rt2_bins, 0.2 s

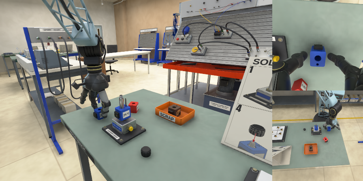R 633 148 837, 0 0 -100, -33 94 0, 54, tips 0 -40 176, 30 124 157, 0 37 178, -30 124 157. Camera 574 -483 1135, 34 88 -33, 93 -37 -4

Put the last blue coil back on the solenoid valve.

0 128 128 128 128 128 128 167 128 129 128 128 128 128 128 127 129 128 128 128
